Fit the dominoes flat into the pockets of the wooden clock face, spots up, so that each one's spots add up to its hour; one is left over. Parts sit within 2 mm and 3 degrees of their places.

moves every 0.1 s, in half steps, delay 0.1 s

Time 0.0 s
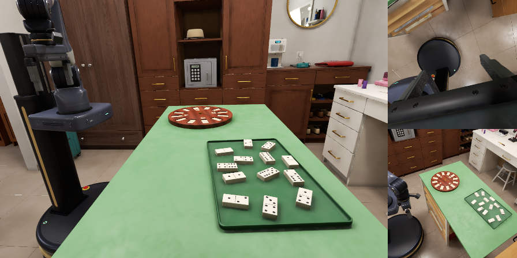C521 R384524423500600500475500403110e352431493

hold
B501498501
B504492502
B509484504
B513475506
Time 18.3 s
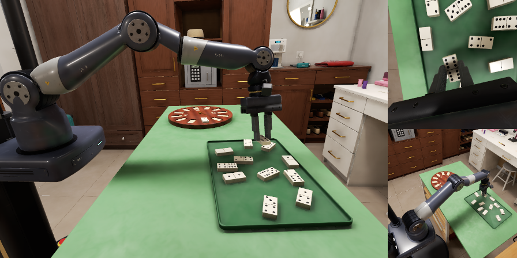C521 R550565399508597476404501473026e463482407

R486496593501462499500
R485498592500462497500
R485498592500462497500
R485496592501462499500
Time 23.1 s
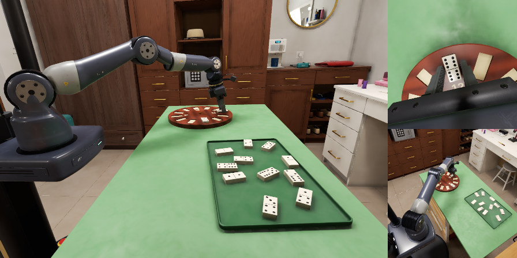C521 R535573501524597503516499401035e453497451

R501472487
R507468467
R512472442500502500500
R518482419
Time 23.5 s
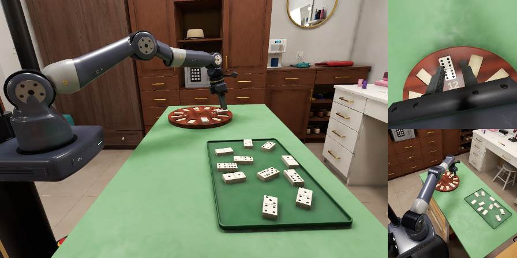C521 R536568497524597503516499401035e453493449

R522490401500504500529
R526492391501504499500
R526494391501504499500
R526496388500504500500
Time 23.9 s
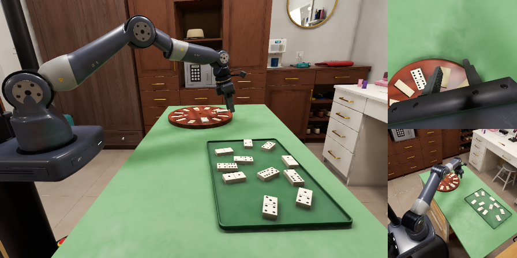C521 R542566476525597503513500401049e455483439

R525498390499504499500
R525498392499504499500
R526498391500506500500
R526498391501506499500
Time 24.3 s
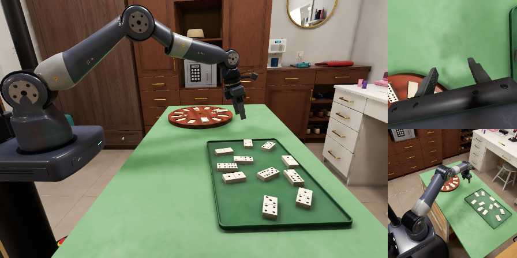C521 R548566452525597502510500401064e457478427

R526498391500504497500
R526496391499504499500
R526498391500504500500
R525498390501504499500
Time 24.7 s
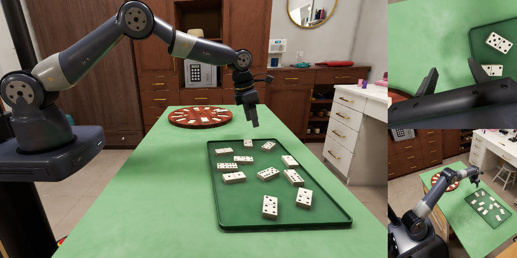C521 R555566426526597502506500400064e461479412

R526498391500504497500
R526498391499504499500
R526502391500504500500
R526504391500504500500
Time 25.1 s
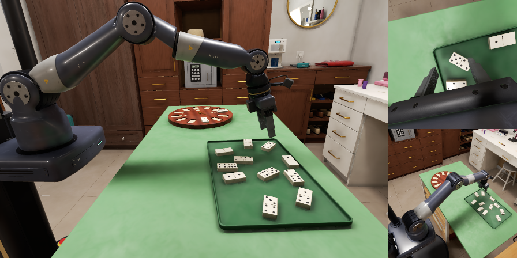C521 R561566402526596501503500400064e464483401

R525510398499504499500
R523516402500504497500
R518516422500504497500
R511510446
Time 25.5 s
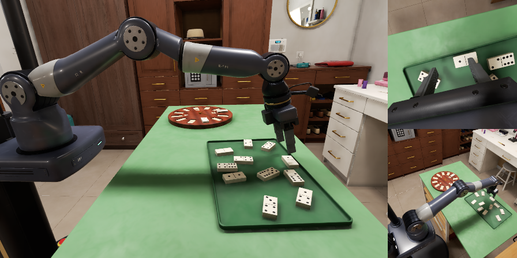C521 R566569382527596500500500400064e468494391

R507504470
R501502487
hold
hold
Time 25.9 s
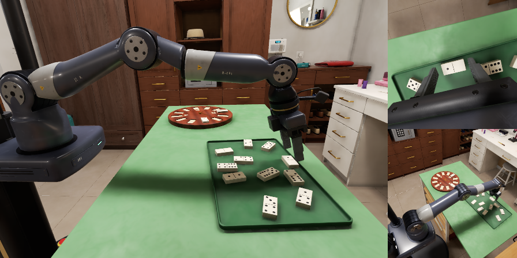C521 R567570378528596500500500400064e468497389

hold
hold
hold
R499498501
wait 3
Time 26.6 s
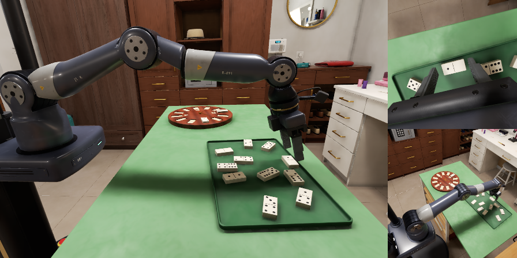C521 R567570378528596500500500400064e468497389

R494510500500502500500
R492520500499504501500
R494524500
R497520500500500500500
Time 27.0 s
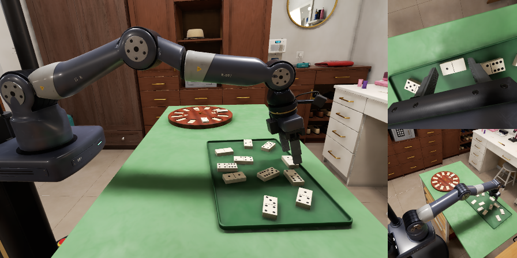C521 R567574378527596499498499400064e469497389

R497514500
R497508500
hold
hold
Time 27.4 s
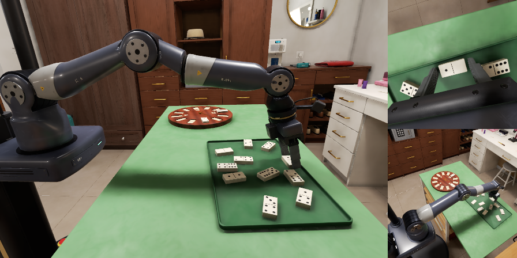C521 R566576378527596499499499400064e469498389

R499498499500500500483
hold
hold
hold
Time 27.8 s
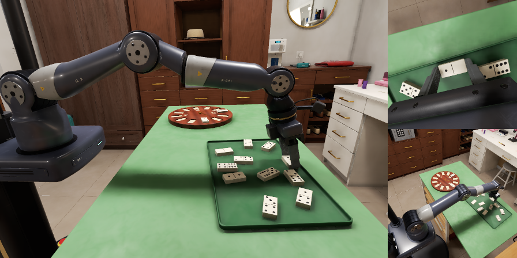C521 R566577378527596499499499400053e469499389

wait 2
R497482500500500500490
R497468503
R492456520500494500500
R485452541500488500500
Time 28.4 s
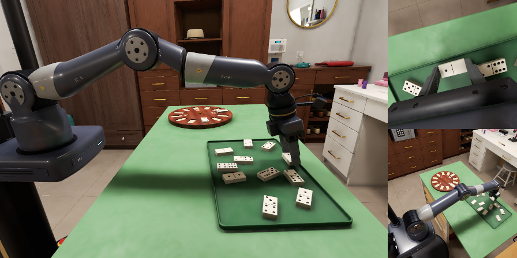C521 R566572379527596499499499400053e468495390

R478458568500480500500
R472472588500472500500
R468484601499468499500
R467490605500466497500
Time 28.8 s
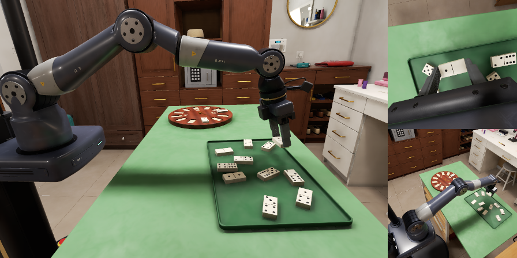C521 R563565392527596503513499401053e465485395

R467496605501466499500
R467498605501466499500
R467498605500466497500
R467498605500466497500
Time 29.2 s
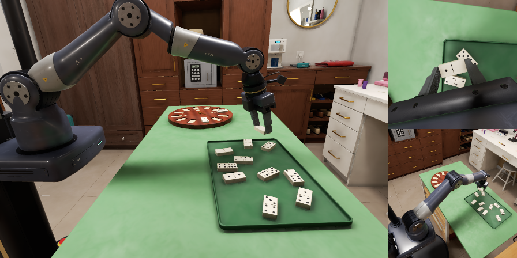C521 R556564415527596509538498407053e461477405

R465498606501464499500
R467498605501464499500
R467496605501466499500
R467496605500466497500
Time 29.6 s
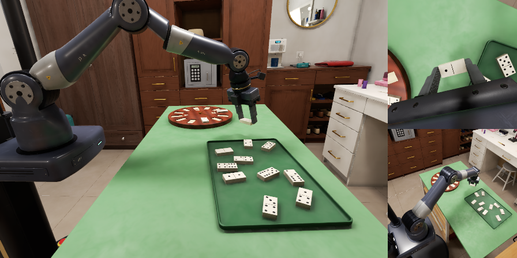C521 R549564438525595516561498421053e458473414

R467498605500466497500
R465498603501466499500
R465500606501466499500
R467504602501468499500
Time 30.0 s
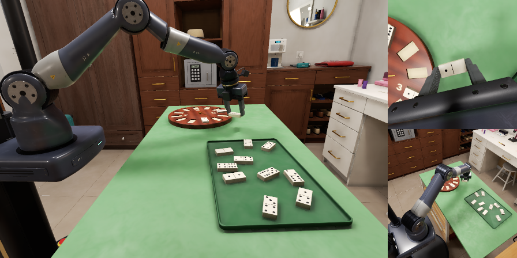C521 R541564464521595523581496441053e455474427

R470510596501468499500
R474512584503472497500
R479510561503480497500
R485506541503486500500
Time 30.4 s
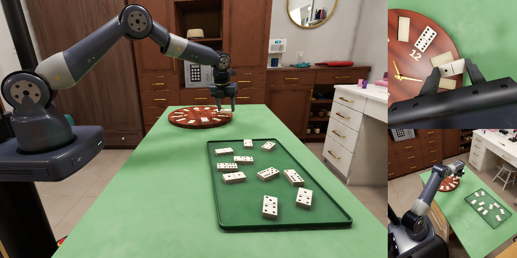C521 R535567482517595527591495458053e454477433

R493500518
R496498504500498500500
hold
hold
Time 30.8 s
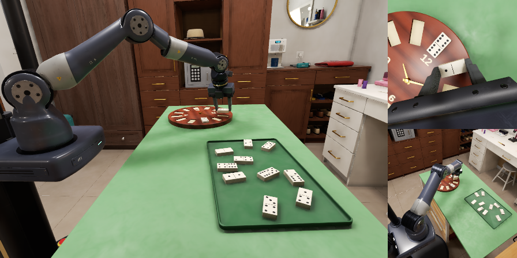C521 R533568488515595529593496464053e454479436

hold
hold
hold
R499498496
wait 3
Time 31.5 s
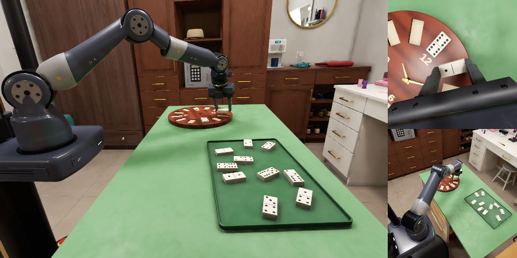C521 R534568487515595529593496464053e454479436

R496508499499500499500
R496518499
R496518499497500500500
R497512497
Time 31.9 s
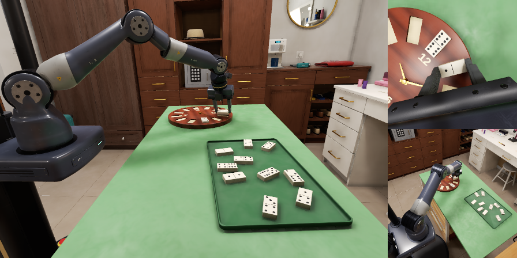C521 R533571487516595528593495464053e454480436

R494506497
R491502494497500503500
R494500497496500507500
R497502497494500509500
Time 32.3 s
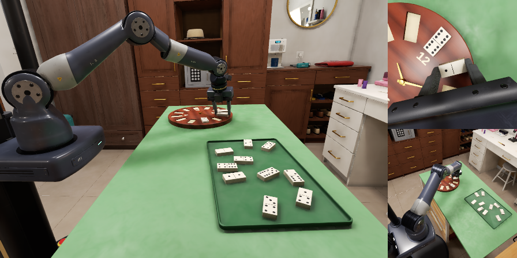C521 R533572487515595526593495464053e454481437

R499504499496500507500
hold
R499500499500500503500
hold
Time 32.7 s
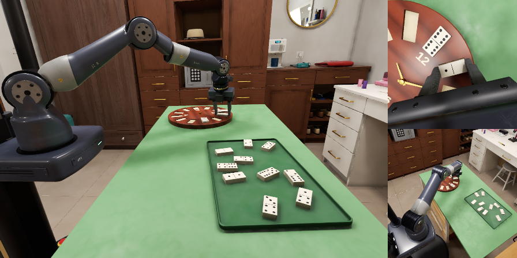C521 R533573487510597524593499464053e456484438

hold
R499498499499500499515
R499498499500500500509
hold
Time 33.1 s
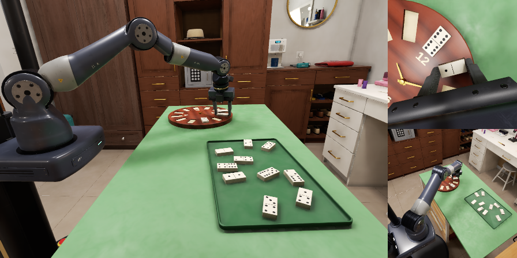C521 R533573487510597523594499465060e456485438

hold
R499496499
R499486499
R499476496
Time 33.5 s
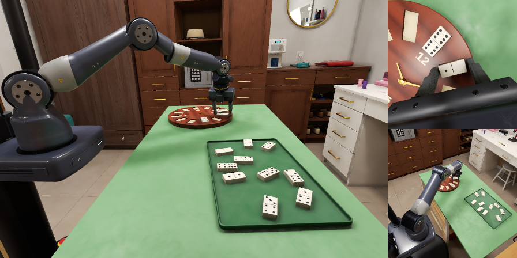C521 R533573487509597524593500464062e456485438

R500472477499498499500
R503472455496496501500
R507476428494496503500
R511486409492494503475
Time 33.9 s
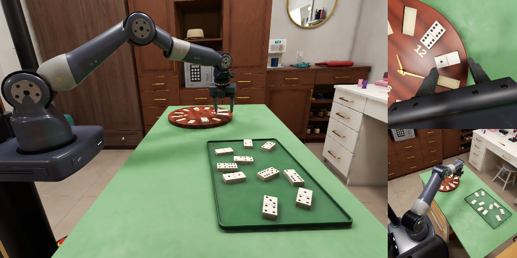C521 R534567481509597522594499466062e456481435

R512492397492494503500
R513496392490494504500
R513498390490492504500
R513498387489492503500
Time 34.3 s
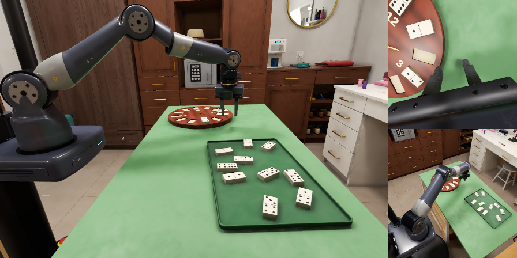C521 R537566459505599516596500471038e457478426

R512498388489494503500
R513498390489494503500
R513502387489492503500
R515508388490492501500
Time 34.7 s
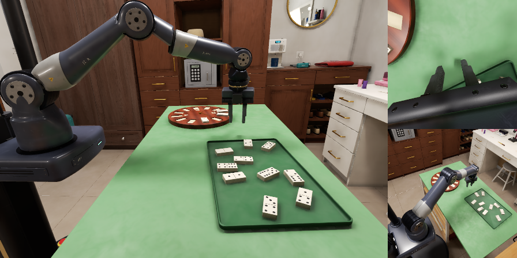C521 R540566435502600508597500476037e460478416

R512514397490494501500
R512518411492496503500
R507516433493496501500
R504510456
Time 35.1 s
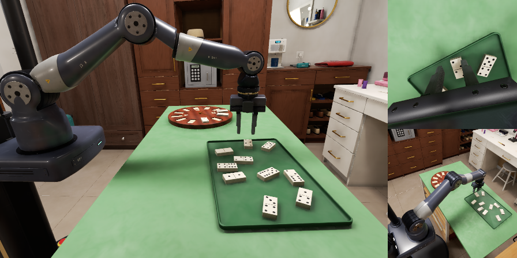C521 R543570414500600502598500480037e463481407

R501504479497498500500
R500500492
hold
hold
hold
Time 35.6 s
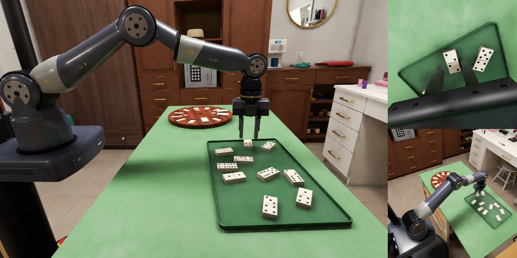C521 R544571410500600500598500482037e464483405

hold
R497498500
hold
R499498501
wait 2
R497510497
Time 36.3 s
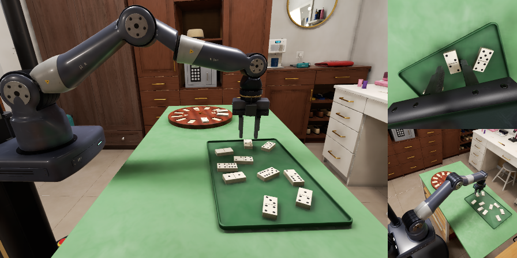C521 R544571410500600500598500482037e464483405

R496522496499500499500
R497524497
R499520499
R499514499
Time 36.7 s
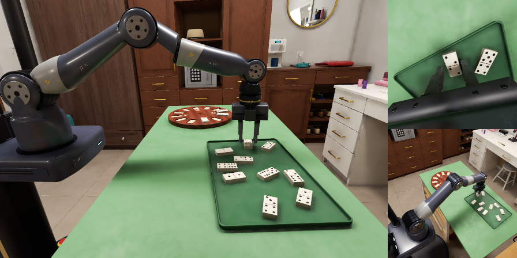C521 R544575410500600499598499482037e464484405

R499508499
hold
hold
R499498499500500500485
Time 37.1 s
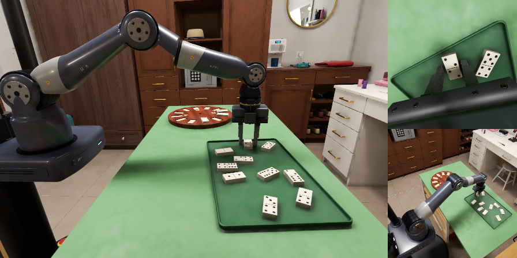C521 R544577410500600499598500482037e465485405

hold
hold
R497498500
hold
R497498500501500499494
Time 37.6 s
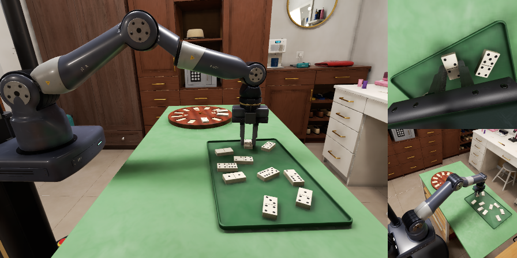C521 R544577410500600499598500482026e465486405

R499498499
hold
hold
R499484499
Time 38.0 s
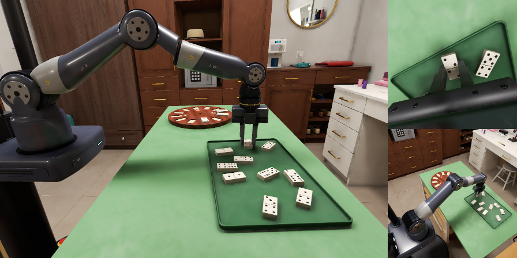C521 R544577410501600500598499482026e465485405

R496468501
R483452514501502499500
R469450531
R454458553501504499500
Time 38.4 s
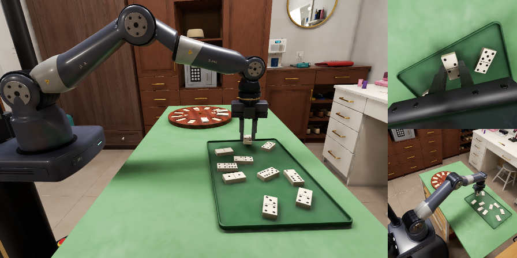C521 R542570412501600500598499481026e461478407

R442472570501506499500
R434484578500508497500
R430492582501508499500
R430496585501506499500
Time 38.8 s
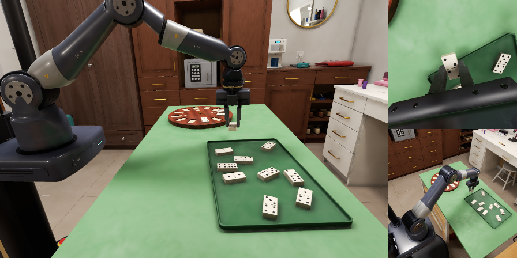C521 R531565425503600500597497477026e454468412

R430496585501506499500
R430498582501508499500
R430500582501508499500
R430502582503506497500
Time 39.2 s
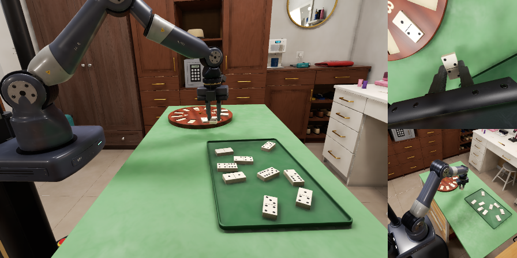C521 R514565446505600501596496471026e443458423

R431506581503506497500
R435510577501506499500
R442514567501506499500
R458512548501504499500
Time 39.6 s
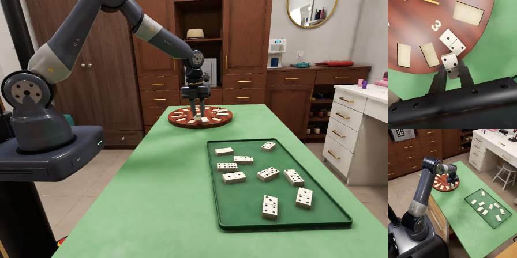C521 R502566462507600502594494467026e438456430

R472508531501504499500
R485502516
R494498503500500500500
hold
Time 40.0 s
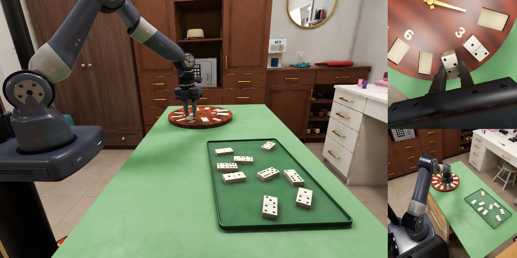C521 R495568470508600502593493464026e435455434

hold
hold
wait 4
R500508497
R501518499
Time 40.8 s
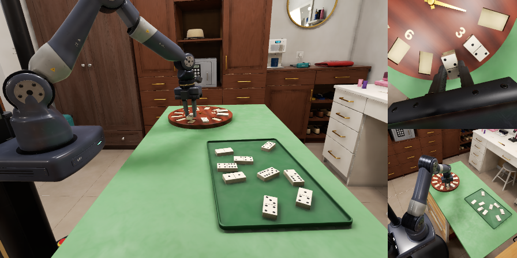C521 R495568470508600502593493464026e435455434

R501518499500502500500
R499512499
R496506496499500501500
R491504494499500504500
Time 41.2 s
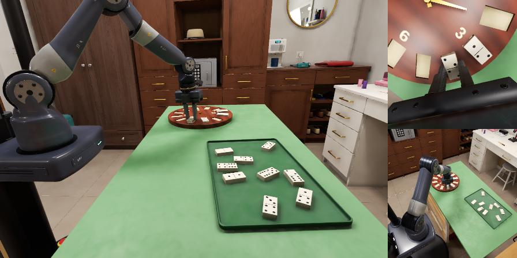C521 R495572470507600501593494464026e437457435

R494502497499500507500
R497502497499500510500
R500504497497500509500
R500504497497500506500
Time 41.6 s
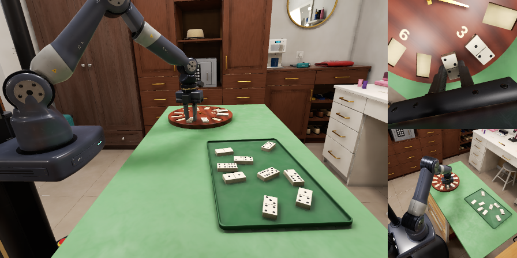C521 R495573470502600500593498464026e438459435

hold
hold
R499500499500500500514
R499500499500500500509
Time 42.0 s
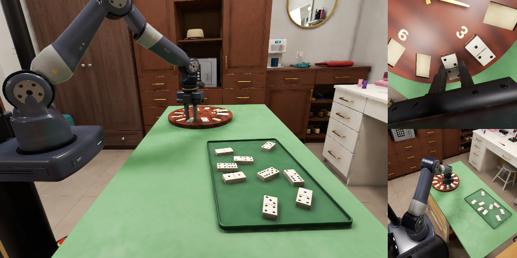C521 R495573469500600499593500464026e439460435

hold
hold
R499496499
R499488499
R500476494
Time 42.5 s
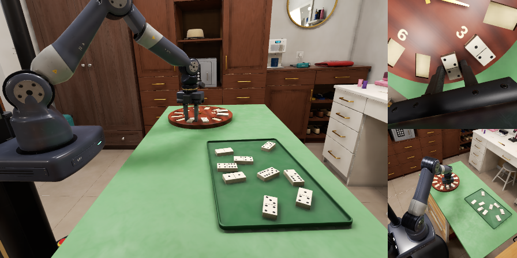C521 R495573469500600499593500464035e439460435

R506470480
R511470460
R517476435
R522484415500500500505
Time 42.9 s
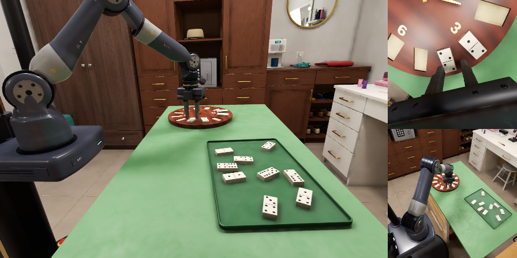C521 R497568465500600499593500464035e438457432

R526492405
R529494402
R529496399500500500497
R529498397
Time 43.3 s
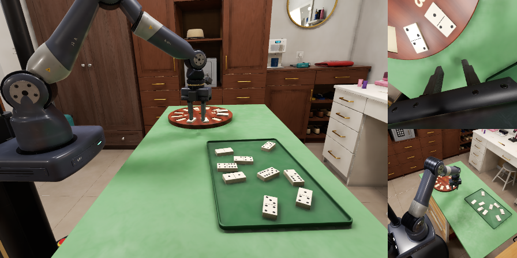C521 R503566446500600500593500464040e440455422

R529500397
R528498398
R528498398
R529498399
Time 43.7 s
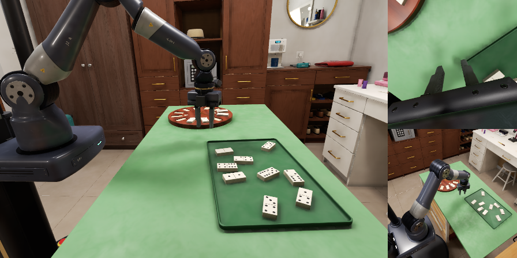C521 R509566424500600500593500464037e443455412

R529498399
R529498399
R529498399
R530498398
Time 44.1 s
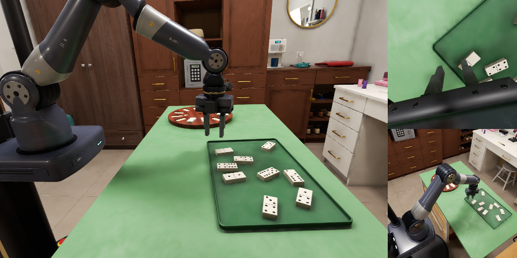C521 R517566400500600500593500464037e448459399

R529500399
R529498399
R528498401
R528498398499498499500
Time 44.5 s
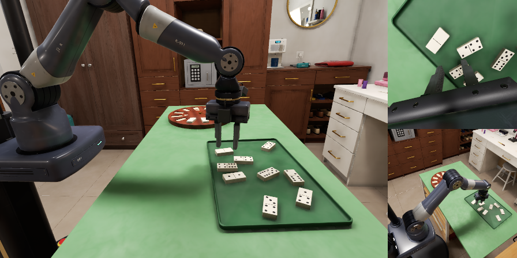C521 R524566378500600500593500464037e452465388

R528498401
R528500401
R529504399501500499500
R528508401
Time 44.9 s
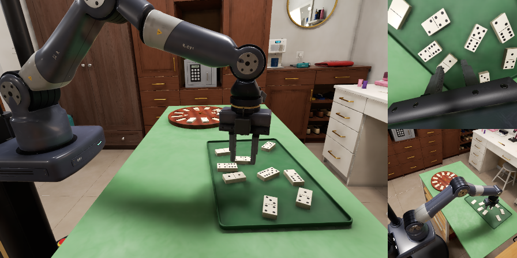C521 R529566359500600499594500465037e455471380

R526514408
R523520416
R518518439
R511510463
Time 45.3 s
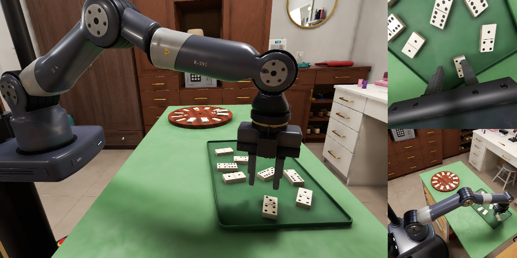C521 R535569339500600501594500465037e459486369

R504504482
hold
hold
hold
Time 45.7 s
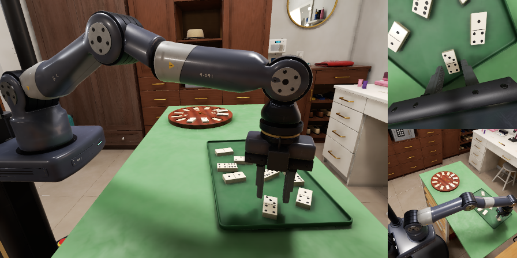C521 R537571334500600500594500465037e461492366

hold
hold
R499498504
hold
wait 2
